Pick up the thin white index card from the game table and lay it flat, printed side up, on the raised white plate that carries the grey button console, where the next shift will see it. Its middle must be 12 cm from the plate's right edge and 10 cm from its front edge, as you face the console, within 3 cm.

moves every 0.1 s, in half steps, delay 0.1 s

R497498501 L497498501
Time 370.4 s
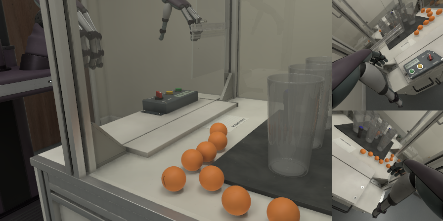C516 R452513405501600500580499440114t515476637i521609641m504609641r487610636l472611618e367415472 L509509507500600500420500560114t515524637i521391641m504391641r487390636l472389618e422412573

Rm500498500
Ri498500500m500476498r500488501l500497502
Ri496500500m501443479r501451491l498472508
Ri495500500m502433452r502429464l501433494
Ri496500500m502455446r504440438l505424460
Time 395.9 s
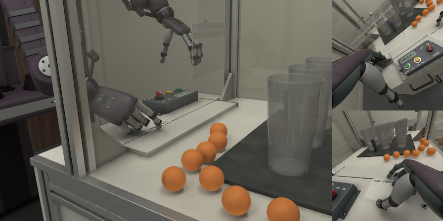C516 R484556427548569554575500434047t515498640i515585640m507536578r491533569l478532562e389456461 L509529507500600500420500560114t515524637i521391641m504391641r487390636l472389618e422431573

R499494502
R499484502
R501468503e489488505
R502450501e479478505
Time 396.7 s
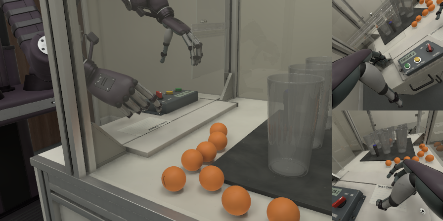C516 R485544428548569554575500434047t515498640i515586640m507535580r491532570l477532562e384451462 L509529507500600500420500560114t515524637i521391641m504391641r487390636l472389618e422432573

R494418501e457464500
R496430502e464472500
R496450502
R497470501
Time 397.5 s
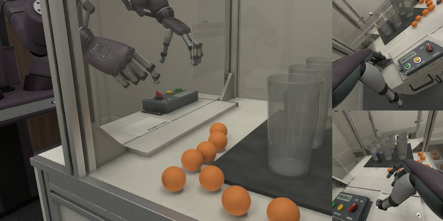C516 R484529428548569554575500434047t515498640i515586640m507535580r491532570l477532562e375442462 L509529507500600501420500560114t515524637i521391641m504391641r487390636l472389618e422432573

hold
hold
hold
hold
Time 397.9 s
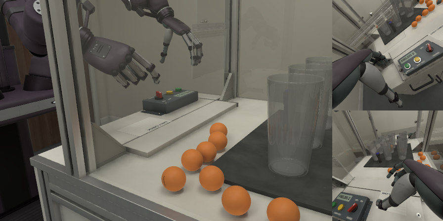C516 R484529428548569554575500434047t515498640i515586640m507535580r491532570l477532562e375442462 L509529507500600500420500560114t515524637i521391641m504391641r487390636l472389618e422432573

hold
hold
hold
hold
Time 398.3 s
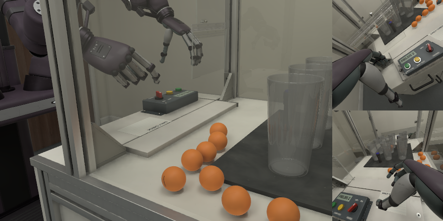C516 R484529428548569554575500434047t515498640i515586640m507535580r491532570l477532562e375442462 L509529507500600500420500560114t515524637i521391641m504391641r487390636l472389618e422432573

done
